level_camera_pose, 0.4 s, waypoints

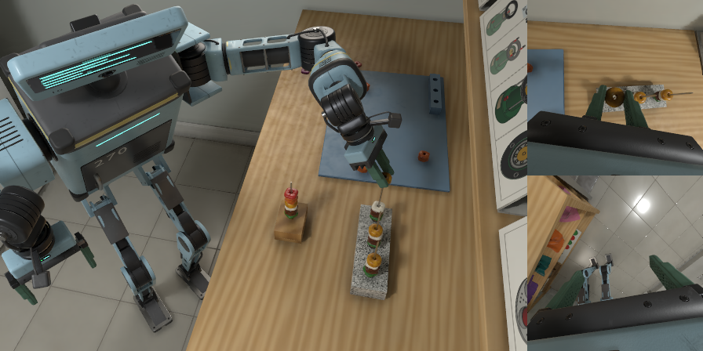R -421 812 454, 0 100 0, -78 0 -63, 110. L 241 852 720, 51 82 -27, -46 0 -89, 30. Base. Camera 1055, -3 76 65, 100 4 0
R395703363500600500422500437110 L560713430551582473454500411030 B500500500

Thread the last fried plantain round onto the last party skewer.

L560718430551582473454500411024
